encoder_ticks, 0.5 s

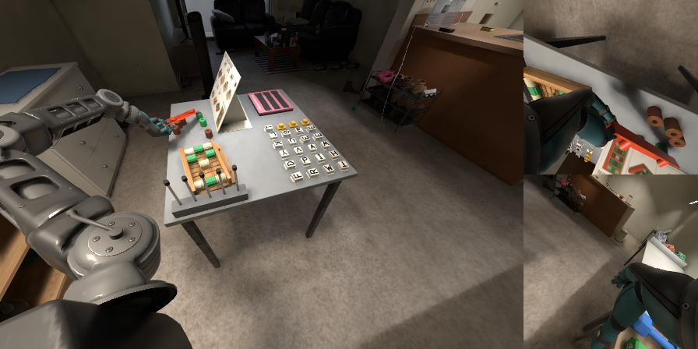R joints 22 114 -14 132 89 -52 43, 433 -365 163, 0 0 -100, 100 0 0, 96, tips 15 -12 123, 21 106 124, 4 106 125, -13 107 122. L joints 69 133 -94 73 151 -57 154, 133 879 108, 78 54 -32, -6 58 81, 0, tips 14 -40 123, 24 -51 125, 6 -54 125, -11 -43 55. Torso joints 223. Base. Head 63 49. Camera 195 70 555, 30 59 -75, 89 -45 0
2301,3348,1885,3554,3057,1453,2536,96,15,-12,123,21,106,124,4,106,125,-13,107,122,2833,3562,981,2878,3763,1395,3800,0,14,-40,123,24,-51,125,6,-54,125,-11,-43,55,223,0,0,2048,2765,2602

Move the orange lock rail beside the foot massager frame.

2301,3348,1886,3554,3056,1453,2537,96,15,-12,123,21,106,124,4,106,125,-13,107,122,2869,3597,962,2940,3755,1483,3781,0,21,-74,104,18,-30,114,5,-37,115,-11,-43,55,223,0,0,2048,2764,2602
